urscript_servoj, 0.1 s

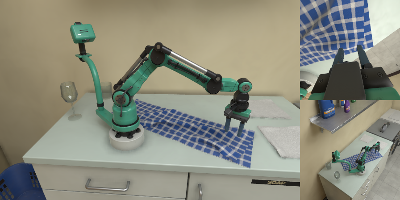R joints 49 41 117 0 90 -58, 268 -310 84, 0 0 -100, 15 -99 0, 34. Camera -315 -536 484, 57 69 -44, 77 -64 -2
servoj([0.8580, 0.7236, 2.0397, 0.0008, 1.5743, -1.0107])
rq_move(141)

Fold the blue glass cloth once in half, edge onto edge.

servoj([0.8954, 0.8348, 1.9647, 0.0005, 1.5743, -1.1005])
